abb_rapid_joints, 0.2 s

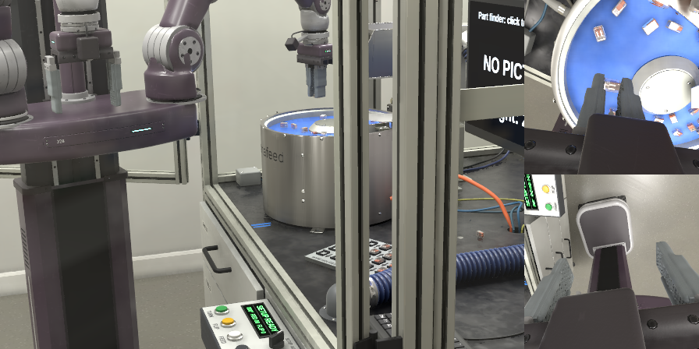R joints -19 0 7 119 0 55 19, 335 -93 403, 0 0 -100, 0 -100 0, 94. L joints 106 30 20 82 0 48 -9, -63 624 281, -1 1 -100, 99 11 0, 17. Torso joints 778. Base. Camera 1789 -535 673, -85 46 -27, 48 88 -4
T_ROB_R: MoveAbsJ [-18.9,-0.3,6.6,119.0,0.0,54.7,18.9], vmax, fine, tool0;
T_ROB_R: g_MoveTo 94.0;
T_ROB_L: MoveAbsJ [105.6,29.6,19.6,81.7,-0.3,48.5,-9.1], vmax, fine, tool0;
T_ROB_L: g_MoveTo 17.5;
Set_torso [777.9];
Set_base [0.0,0.0,0.0];

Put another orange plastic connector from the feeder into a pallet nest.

T_ROB_L: MoveAbsJ [100.7,24.0,22.1,88.3,0.1,45.6,-8.8], vmax, fine, tool0;
T_ROB_L: g_MoveTo 13.9;
